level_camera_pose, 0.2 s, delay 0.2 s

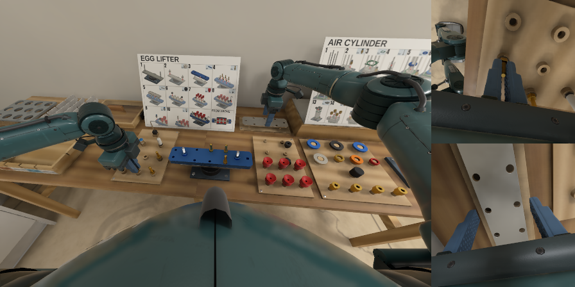R 232 414 518, 0 100 0, -10 0 -100, 72. L -273 419 259, 0 100 0, 9 0 100, 7. Base. Head 0 49. Camera 456, 0 75 66, 100 0 0
R558604380500600500490500400072 L432605315500600500509500600007 B500500500 E500500

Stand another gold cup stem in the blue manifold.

R558603380 L432597315500600500509500600000
